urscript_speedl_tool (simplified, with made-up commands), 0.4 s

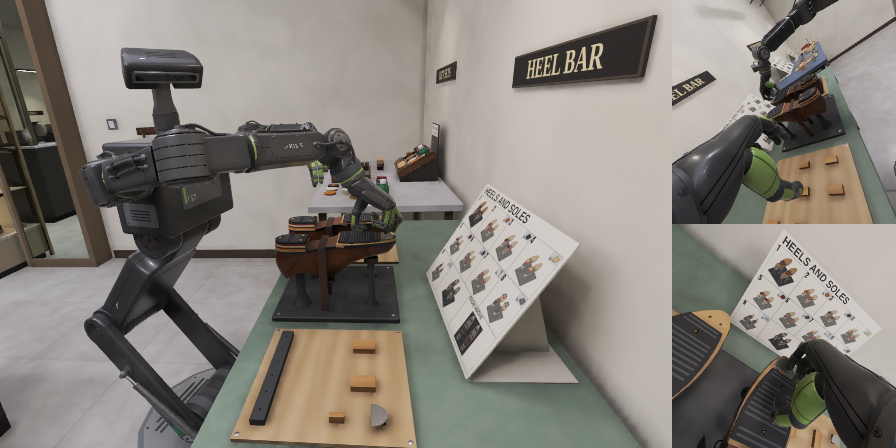R 76 292 773, -9 100 1, 99 9 -9, 21, tips 16 22 106, 17 73 108, 6 43 74, -10 41 66, -21 39 59. L -78 254 1207, 9 94 -33, -24 34 91, 67, tips 15 -6 124, 24 -88 126, 7 -87 126, -10 -41 66, -22 -39 59. Base. Camera 1285, -1 32 95, 100 4 0

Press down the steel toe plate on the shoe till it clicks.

right: speedl(in_tool([0.000, 0.001, 0.028, 0.00, 0.00, 0.00]), a=5)
right: rq_move(197)
right: set_thumb([0.000, 0.000, 0.000])
right: set_index([0.000, 0.000, 0.000])
right: set_middle([0.000, 0.000, 0.000])
right: set_ring([0.000, 0.000, 0.000])
right: set_little([0.000, 0.000, 0.000])
left: speedl(in_tool([0.000, 0.000, 0.000, 0.00, 0.00, 0.00]), a=5)
left: rq_move(78)
left: set_thumb([0.000, 0.000, 0.000])
left: set_index([0.000, 0.000, 0.000])
left: set_middle([0.000, 0.000, 0.000])
left: set_ring([0.000, 0.000, 0.000])
left: set_little([0.000, 0.000, 0.000])
set_base([0.000, 0.000, 0.000])
